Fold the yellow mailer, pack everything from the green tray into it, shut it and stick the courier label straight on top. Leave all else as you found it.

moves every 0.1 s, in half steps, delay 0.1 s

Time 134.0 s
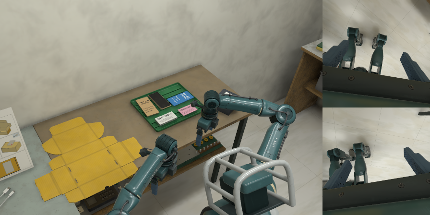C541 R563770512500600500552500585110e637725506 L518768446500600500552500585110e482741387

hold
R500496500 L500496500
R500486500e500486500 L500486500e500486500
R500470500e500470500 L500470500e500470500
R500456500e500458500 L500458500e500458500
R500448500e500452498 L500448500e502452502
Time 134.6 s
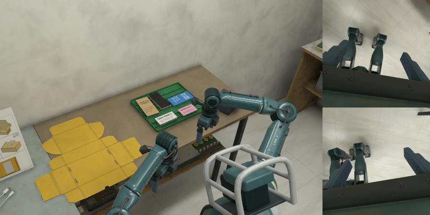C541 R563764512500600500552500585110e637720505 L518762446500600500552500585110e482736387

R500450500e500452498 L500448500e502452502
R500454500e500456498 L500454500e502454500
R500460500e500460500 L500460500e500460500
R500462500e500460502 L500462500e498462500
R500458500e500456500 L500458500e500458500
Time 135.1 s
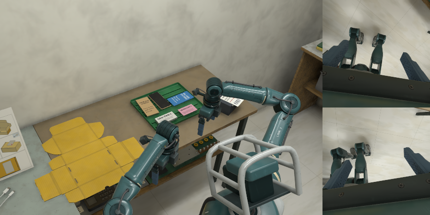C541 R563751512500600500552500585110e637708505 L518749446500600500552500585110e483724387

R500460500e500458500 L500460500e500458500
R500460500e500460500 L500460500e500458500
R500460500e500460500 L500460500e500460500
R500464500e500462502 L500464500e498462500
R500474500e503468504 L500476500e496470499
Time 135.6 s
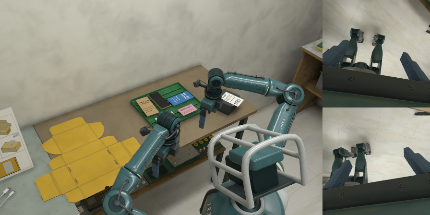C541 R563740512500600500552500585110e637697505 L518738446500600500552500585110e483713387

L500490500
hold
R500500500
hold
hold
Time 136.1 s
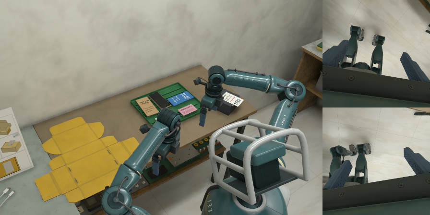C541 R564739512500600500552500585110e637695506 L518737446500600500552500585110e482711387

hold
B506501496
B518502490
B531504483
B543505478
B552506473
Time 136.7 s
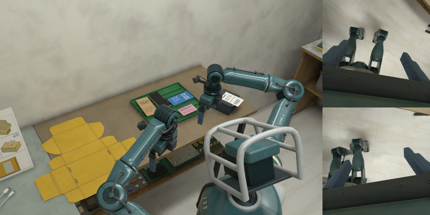C541 R560739517500600500555500584110e632695508 L512737453500600500555500584110e472711396

B559507468
B563507465
B564507465
B563507466
B559507467
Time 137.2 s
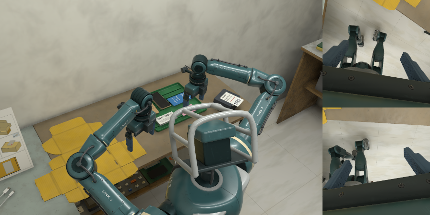C541 R546739534500600500565500576110e616695516 L490737476500600500565500576110e443711425

B553506470
B545505475
B534504482
B522503488
B509502495
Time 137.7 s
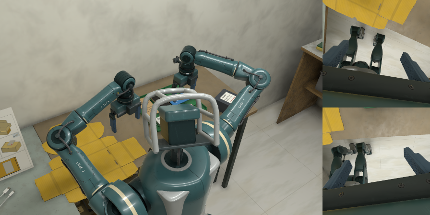C541 R537739548500600499571500570110e607695523 L476737496500600500572500570110e427711447

hold
hold
hold
hold
hold
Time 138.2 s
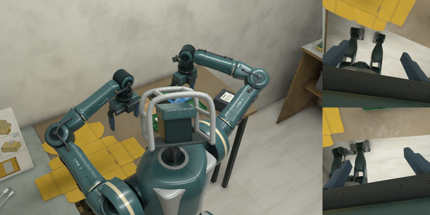C541 R537739548500600500572500570110e607695523 L476737496500600500572500570110e427711447

hold
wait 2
R498504502500498502500
R495506507501496506500
R494510511501496508500e506506499
R492514514502494510500e508504497
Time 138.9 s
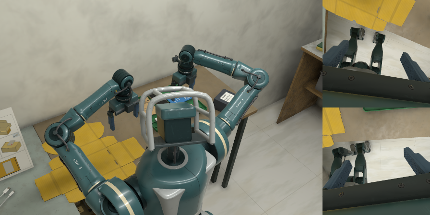C541 R536740549498600500570502571110e607696523 L476737496500600500572500570110e426711447

R491516516504490511500e510508496
R487520519505488515500e512514498
R484524523505488517500e512518500
R482526525507486519500e514520502
R478528528510482521500e516524501
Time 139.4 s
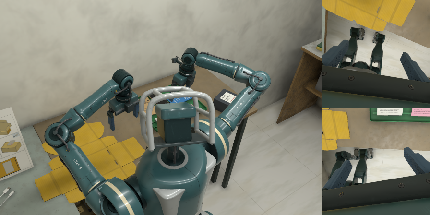C541 R533745554484599503563508578110e610700523 L476737496500600500572500570110e426711447

R477530530512480524500e516528501
R473532533515478526500e516530501
R469532534517478527500e514530502
R467532532519476527500e515536504
R465532531523474528500e513538504
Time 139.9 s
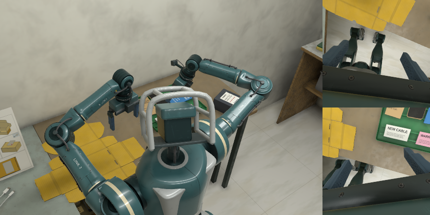C541 R526754563461592510544509589110e614708524 L476737496500600500572500570110e426711447

R460532529528472530500e513538504
R456532526529472529500e509540507
R451528523534472531500
R450526519538472530500
R452526516537476528500e505538507
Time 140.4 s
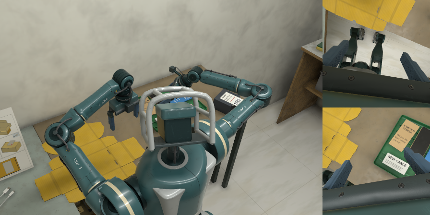C541 R514762570434573519518492598110e617719525 L476737496500600500572500570110e426711447

R458528513533486527500e503538508
R467532510525496526500e501532506
R478532504517504526500e502522502
R488530500506508525500e502516500
R493524497498510525500e502512500
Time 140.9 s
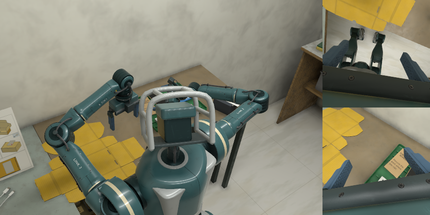C541 R505770573418550529516472595110e617727527 L476737496500600500572500570110e426711447

R497516492494510523500e506508497
R498508486490506522500e507504495
R499506480487500520500e503504495
R495504472489494518500e502506498
R485496462501484516500e504510499
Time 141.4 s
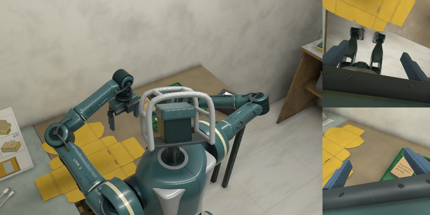C541 R504774569411534529525484595110e618728526 L476737496500600500572500570110e426711447

R473486452523470514500e497518507
R461474442553454513500e490520512
R453464431583442512500
R452462421608436516500
R457464416621434521500
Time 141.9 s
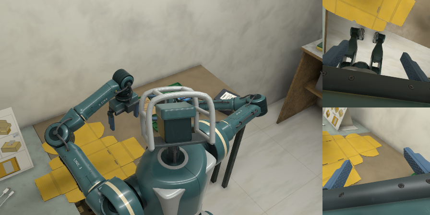C541 R495767554401516503493444582110e615734529 L476737496500600500572500570110e426711447

R465474413624434527500
R477490413623436529500e468520528
R486504417619436532500e466516528
R495518424615434533500e464510529
R503530435609432534500e462510527
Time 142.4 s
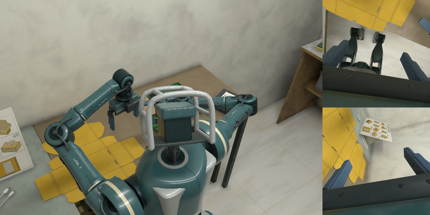C541 R488764531411514457497403475110e606739537 L476737496500600500572500570110e426711447

R511538445603432535500e464504525
R515546459599432533500e463502523
R518550475595432530500e465502520
R521552490588430527500e463498521
R523552504581430524500e465496518
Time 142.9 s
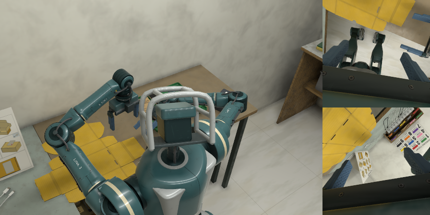C541 R491775520440545434556465425110e596740543 L476737496500600500572500570110e426711447

R521550517575432521500e463492519
R521546527570432518500
R519538537565434513500
R518530544560438508500
R516524548556440505500e470486511
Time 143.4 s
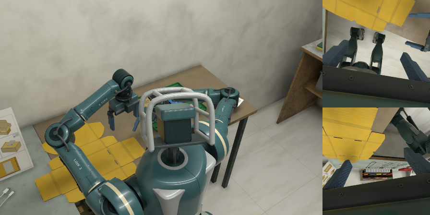C541 R497788526469578447594517470110e588738547 L476737496500600500572500570110e427711447

R513518553549444504500e473480511
R511514553545448500500
R511508551540454497500
R509500549535460494500
R508498545533464492500
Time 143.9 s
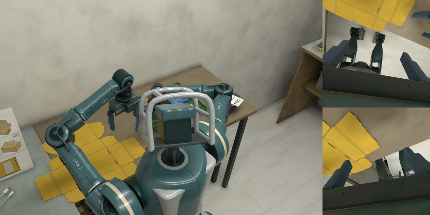C541 R500791540488596474595519526110e581734549 L476737496500600500572500570110e427711447

R505494542529468493500
R504492536523472494500
R504494532519478495500
R502494526515482495500
R503494518511486496500
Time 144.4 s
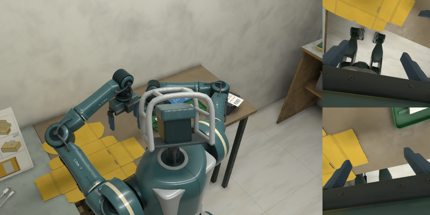C541 R502790550498600495585504552110e578732550 L476737496500600500572500570110e427711447

R502496512508492497500
R501498506506496497500
hold
R500500500500500500500
hold
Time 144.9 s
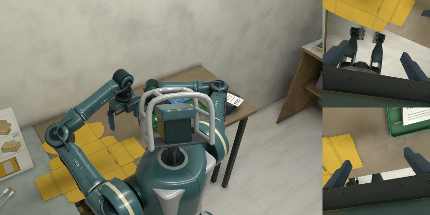C541 R502789552501600500582499557110e577732550 L476737496500600500572500570110e427711447

hold
R471508497500500500460 L464524500500502500460e475492472
R442518494500500500460 L425548499500504500460e454484443
R430522492500500500460 L406558496500504500460e453486437
R434520491500500500460 L410558497500504500460e459508448
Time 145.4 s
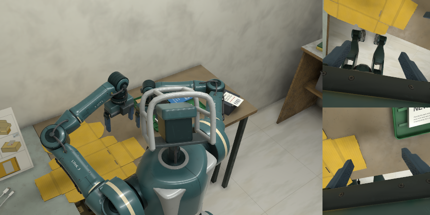C541 R494791551501600500582500557092e567732551 L465744496500600500573500568092e419709438

R434518491500500502460 L415558499500504500460e460530456
R428520492500500502460 L413560499500504500460e463540462
R428518492500500500460 L410562497500504500460e467540461
R432518492500500500460 L412562497500504500460
R434518491500500500460 L412564497500506500460
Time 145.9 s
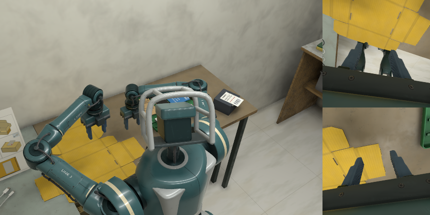C541 R475796549501600499582500557047e548734551 L442760495501600500576500565047e410718427

R432520494500500502460 L411566499500506500460
R444528495500500502466 L408566498500504502466
R461540499 L410564497500504502500
R480550503 L412562497
R491552506 L410560497502504500500
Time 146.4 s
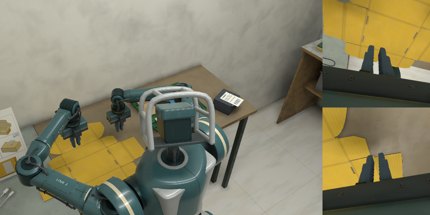C541 R461804548500600499582500557002e535739547 L418777495500600500579500562002e406728421

R496534503 L408560498502504500500
L410562497500504502500
R500500500 L412562497500504502500
L415558499500504502500
L429560500500504500500
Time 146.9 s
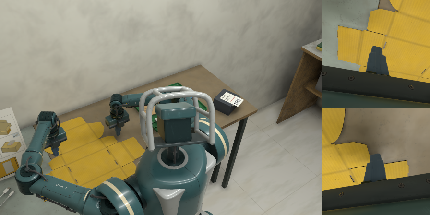C541 R461810549500600499582500557000e535742547 L394794494501600500581500559000e405736420

L448562505
L471560507
L489554508
L499532506
L501510504
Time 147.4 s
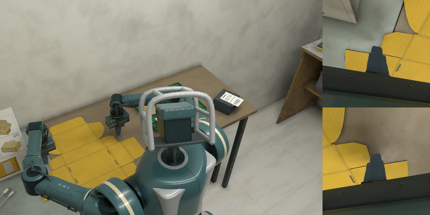C541 R461810549500600499582500557000e535742547 L384809495501600500582499558000e408743425

L500500502
hold
hold
hold
R498520498 L500522498
R496538499 L499542496
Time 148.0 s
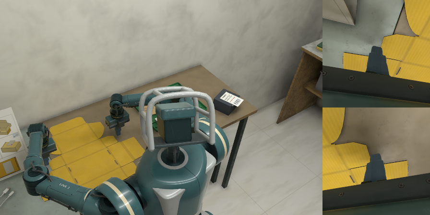C541 R460812549500600499582501557000e534742547 L384811495500600500582500558000e408744425

R496538499502498498500 L500542498500502500500
R495522497 L500526502
R495510495500500500500 L507512505
R493502493 L509506507
R491492493 L512496508
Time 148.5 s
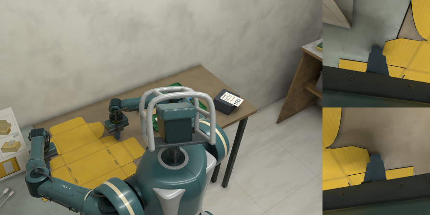C541 R459817548501600500582500558000e532745545 L384817495500600500582500557000e409747426

R493480495 L511486506
R493468495 L511470504
R493466493 L511466504
R500486500 L502486500
R509508507 L491510495
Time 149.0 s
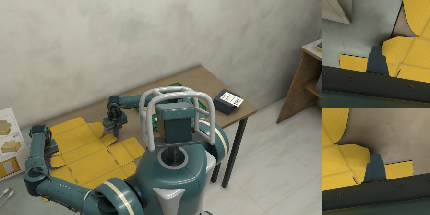C541 R459811547501600500582499557000e532742546 L385812496500600500582500557000e408744425

R509524507 L489526496
R504528501 L498530500
R497518496 L505518503
R493500495 L507500505
R491480495 L509484507
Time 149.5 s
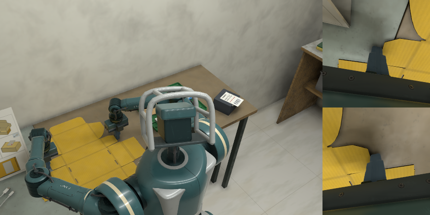C541 R459816547501600500582499558000e532744545 L385817495500600500582500557000e409747426

R489468494 L510468508
R484462489 L517462513
R477462484 L523462518
R472466478 L532468523
R467474475 L539474526
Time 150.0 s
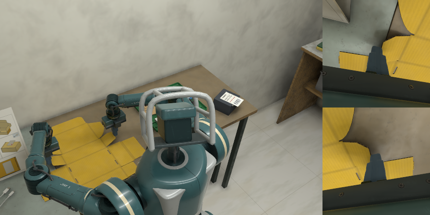C541 R456806545502600500582499557000e529740545 L388807498499600500582501558000e408742426

R463484472497500505500 L544486531503502495500
R458494467495500507500 L549496536505502491500
R461506472493500507500 L546510531505502491500
R463508476493500509500 L539510524507500491500
R463516474494500511500 L536516522507500491500
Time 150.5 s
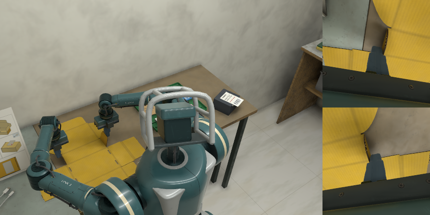C541 R446805538496600496582505557000e523741542 L399806505504600503582494557000e410743430

R463522476494500511500 L535520524506500489500
R468524479493500509500 L530524523506500489500
R475526482493500509500 L523526516507500491500
R481530485495500507500 L518528511507500493500
R486530488497500507500 L514528510505500495500
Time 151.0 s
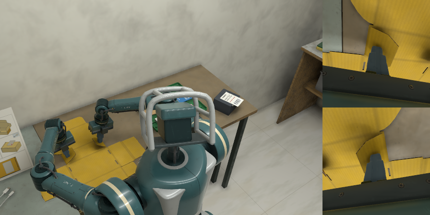C541 R439811533488599491581515557000e520746539 L406812510513599509581484557000e412747432

R491526493 L509524507
R495520497 L503518506
R498512498 L500510502
R500504500 L498506500
R509484505501500496500 L493486493496500503500
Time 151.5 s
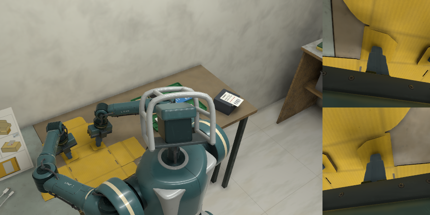C541 R437815532486599490581517557000e519748538 L407815511514598510581483556000e412749432

R520462511503500493500 L481464487495500505500
R532452521507500491500 L468454477493500509500
R543458527510500486500 L460462468492500514500
R554478531511500484500 L452480458489500516500
R563492524509504484500 L454494445488500514500e483478471
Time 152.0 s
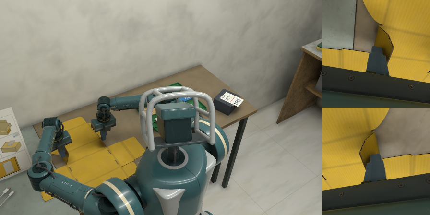C541 R447806538496600497582505558000e524741542 L398807504504600503582494557000e409743429

R564496483504528489500 L489500437493500509500
R558492437501554496500 L529502436499500504540
R548490413502568500500 L549506453500500500540
R539492410500572500500e513492506 L551508477498500498540
R531498409498570498500e496494499 L551514499498500498540
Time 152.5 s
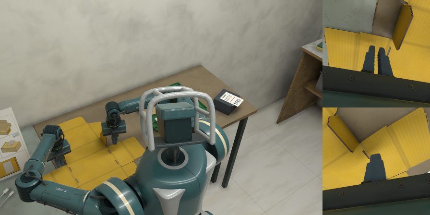C541 R461804523500600500599500515000e532739546 L404808491500600500582500557017e404741417

R525504410500570498500 L549520512500500500540
R523506409500570500500 L547522516500500500540
R523504411500572500500 L542518517500500500540
R525502408498572500500 L526510512
R522502405498570500500
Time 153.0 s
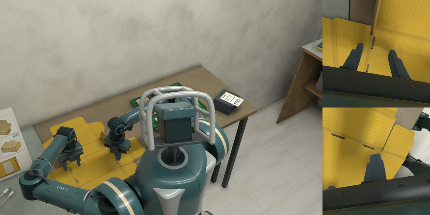C541 R468805499500600500588500452000e527741544 L415812494500600500582500557062e406743421

R524504406500570500500 L502500500
R527512412500566500500
R523526425500544500500 L500500500
R514536443498518500500
R507526468
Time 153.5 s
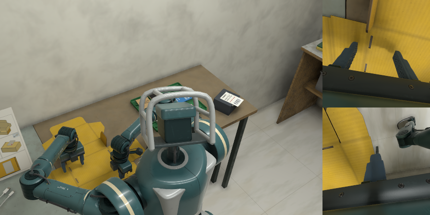C541 R473810477499600500558500418000e518747537 L415812494500600500582500557075e406743421

R504510489
R502500500500500500500
hold
R498502502 L500504500
R501518506 L502518502
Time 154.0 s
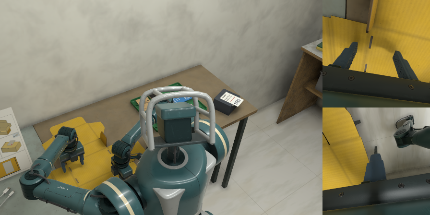C541 R474811476500600500558500418000e517748537 L415812494500600500582500557075e406744421

R504536510 L505532503
R502538510 L503532504
R495528509 L500526502
R492516512 L500524500
R490506512
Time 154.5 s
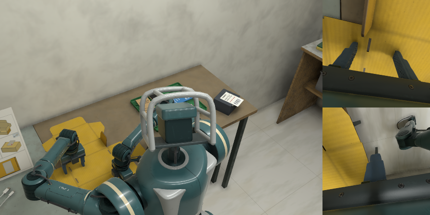C541 R474818478499600500558500418000e519751537 L416816495500600501582500557075e407746422

R491492508
R493478505
R493468507
R490460514
R485454519
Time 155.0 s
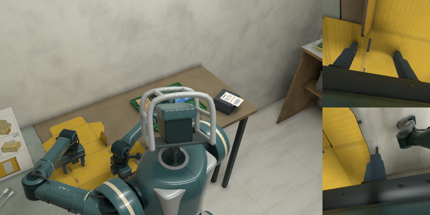C541 R472813480500600499558500418000e519748538 L415816495500600501582500558075e407746422

R479452522
R474458527
R471466531
R466476538
R463486545
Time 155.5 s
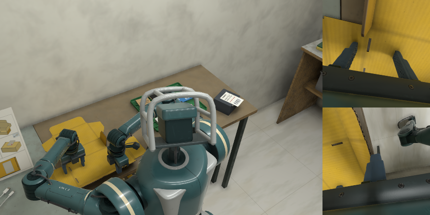C541 R468802486501600499558499419000e520742540 L415816495500600501582500558075e407746422

R460502550502502502500 L502524498498500498500
R460516552
R466524549
R470528548
R473532543
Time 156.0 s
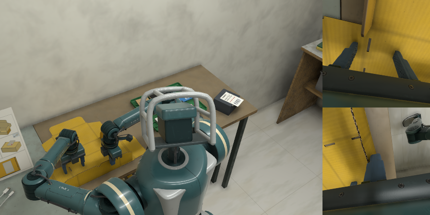C541 R459804498500600500558500418000e521743540 L415816495500600501582500558075e407746422

R476538539
R481544530
R488546524
R491550520
R495554517
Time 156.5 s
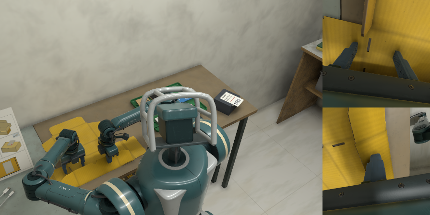C541 R455810503499600500558500418000e520745539 L415816495500600501582500558075e407746422

R498552513
R500546510500496498500
R504516501499472496500
R512484490499444496500
R525466469500422498500
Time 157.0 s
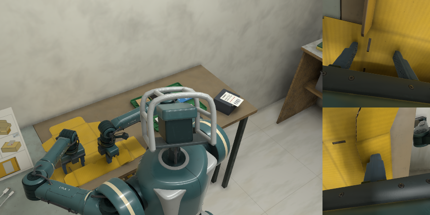C541 R456809502500600500573500431000e521744540 L415816495500600501582500558075e407746422

R536462453502408500500
R555486452509404503500e510474508
R571512463517406505500
R581532490525406506500
R580540519531408503500
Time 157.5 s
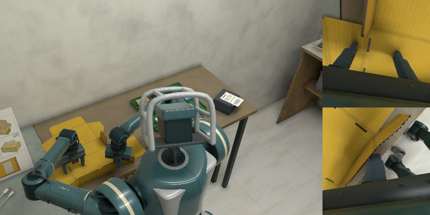C541 R472807493493599511599506511000e525739543 L415816495500600501582500558075e407746422

R565538537539418489500
R546528543543434478500
R523516528529462483500
hold
hold
